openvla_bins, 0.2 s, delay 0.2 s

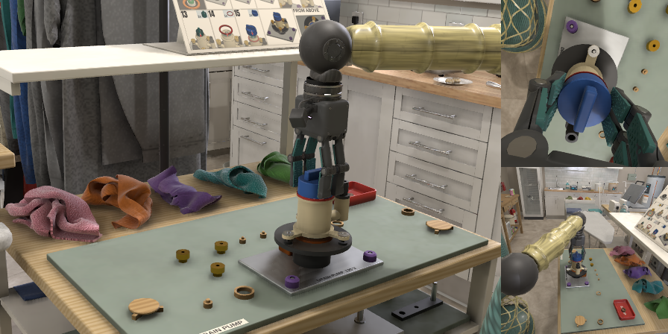R 114 25 1155, -3 95 30, -60 -26 76, 60. Camera 533, 3 -95 -30

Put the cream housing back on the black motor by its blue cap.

128 131 128 128 128 128 115
